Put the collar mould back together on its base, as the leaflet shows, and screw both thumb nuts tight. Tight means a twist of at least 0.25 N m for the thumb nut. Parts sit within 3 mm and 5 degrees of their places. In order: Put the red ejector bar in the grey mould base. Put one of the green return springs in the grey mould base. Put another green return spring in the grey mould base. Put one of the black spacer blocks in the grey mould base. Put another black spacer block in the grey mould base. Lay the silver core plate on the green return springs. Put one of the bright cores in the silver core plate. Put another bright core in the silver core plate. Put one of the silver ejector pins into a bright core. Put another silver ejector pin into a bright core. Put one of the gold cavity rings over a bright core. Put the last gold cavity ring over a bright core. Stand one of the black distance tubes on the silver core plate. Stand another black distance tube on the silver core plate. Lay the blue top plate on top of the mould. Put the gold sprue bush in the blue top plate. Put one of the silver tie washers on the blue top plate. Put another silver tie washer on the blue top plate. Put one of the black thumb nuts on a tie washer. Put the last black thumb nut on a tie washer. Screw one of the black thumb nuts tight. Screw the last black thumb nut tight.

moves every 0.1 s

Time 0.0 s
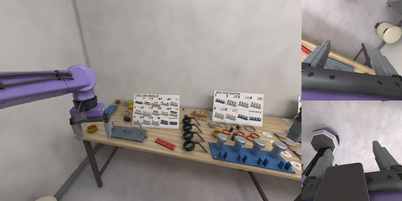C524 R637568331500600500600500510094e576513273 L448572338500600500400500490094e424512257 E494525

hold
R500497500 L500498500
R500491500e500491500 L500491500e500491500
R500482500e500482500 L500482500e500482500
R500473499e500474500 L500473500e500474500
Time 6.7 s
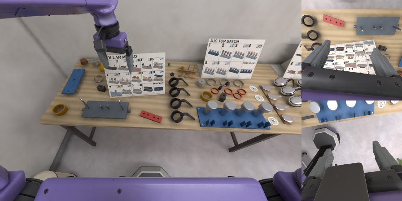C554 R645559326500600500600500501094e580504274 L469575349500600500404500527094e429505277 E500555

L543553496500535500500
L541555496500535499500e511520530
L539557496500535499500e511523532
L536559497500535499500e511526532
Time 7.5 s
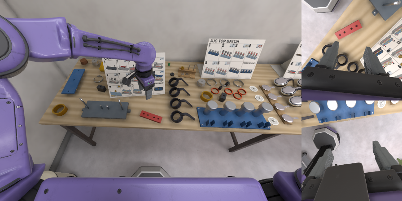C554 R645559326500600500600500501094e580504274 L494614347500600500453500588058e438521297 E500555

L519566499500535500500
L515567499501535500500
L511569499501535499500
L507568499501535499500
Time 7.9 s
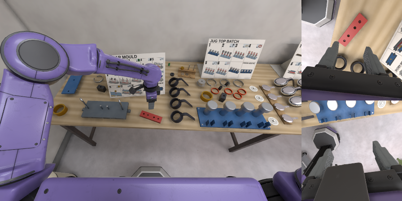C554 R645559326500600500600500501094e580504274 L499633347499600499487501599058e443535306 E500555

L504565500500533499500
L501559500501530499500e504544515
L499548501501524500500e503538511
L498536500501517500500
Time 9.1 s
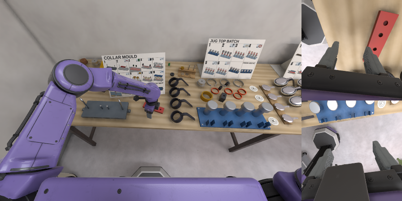C554 R645559326500600500600500501094e580504274 L501661347500600500535500593058e445554313 E500555

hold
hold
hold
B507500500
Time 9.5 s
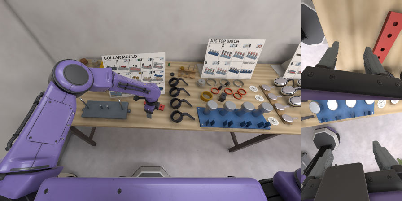C554 R645559326500600500600500501094e580504274 L500661347500600500535500594058e445554313 E500555

B521500500
B538500499
B548500499
B549500499
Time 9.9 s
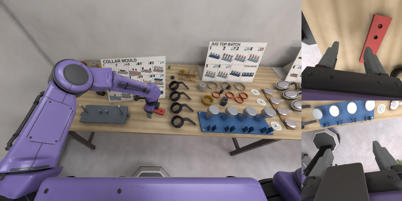C554 R645558326500600501600500501094e580504275 L501661347500600501535499594058e445554314 E500555

B541500500
B525500499
hold
hold
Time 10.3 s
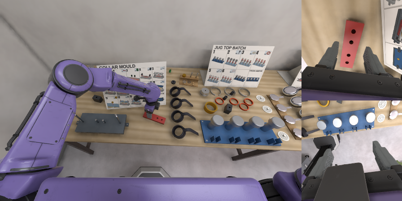C554 R645559325500600499600500501094e580504270 L500662345500600499535501594058e445553309 E500555

L499496493
hold
hold
hold
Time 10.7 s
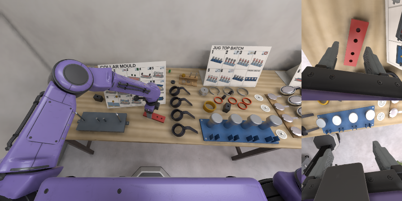C553 R645558326500600501600500501094e580504275 L500661347500600501535500594058e445554314 E500555

hold
hold
hold
hold
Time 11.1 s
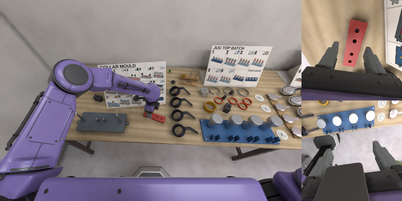C554 R645559326500600500600500501094e580504274 L500661347500600500535500594058e445553313 E500555

hold
hold
L507505500
L513510499
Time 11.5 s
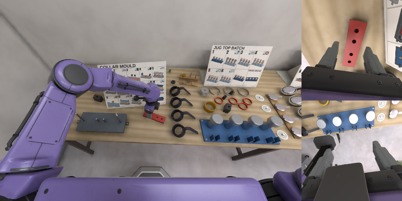C554 R645559326500600500600500501094e580504273 L501662347500600500535500594058e445554312 E500555

L516519499500501500500
L513524501
L508527501
L504526501
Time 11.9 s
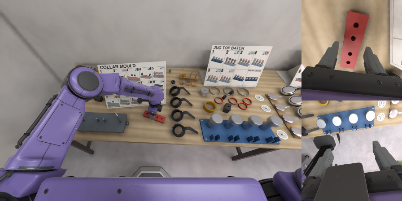C554 R645559326500600500600500501094e579504274 L505667347500600500536500593058e450560313 E500555

L501521500
L500514500
L499507500
hold
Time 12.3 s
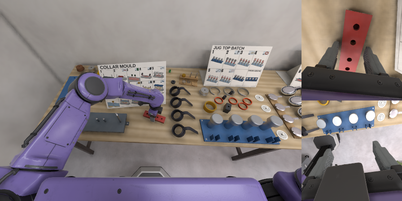C554 R645559326500600500600500501094e580504274 L506674347500600500536500593058e452565313 E500555

L500501500
hold
L500500500500500500460
L500500500500500500460
